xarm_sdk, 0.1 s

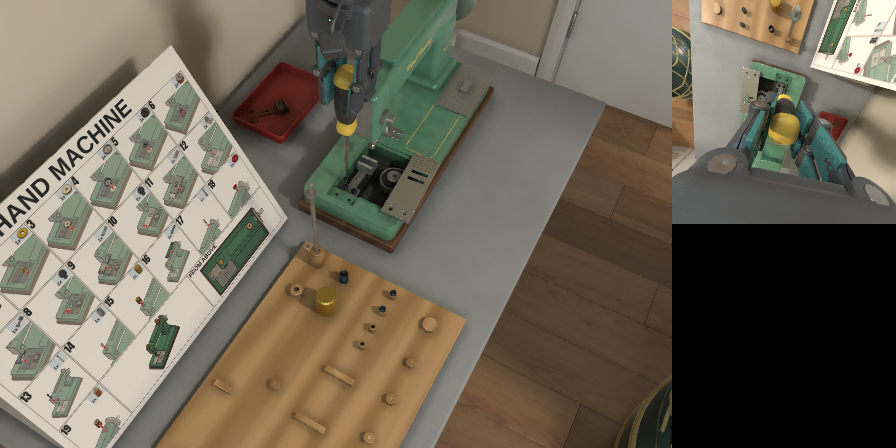R 902 8 237, 0 1 -100, 97 -24 0, 27. Base. Camera 727 605 840, 17 -54 -82, -96 -29 -1
arm.set_servo_cartesian([902.0, 8.4, 236.6, 179.9, -0.5, 76.3])
arm.set_gripper_position(207)
base.move(0.0, 0.0, 0.0)

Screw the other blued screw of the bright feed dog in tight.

arm.set_servo_cartesian([902.3, 8.2, 236.3, 179.9, -0.6, 102.3])
arm.set_gripper_position(0)
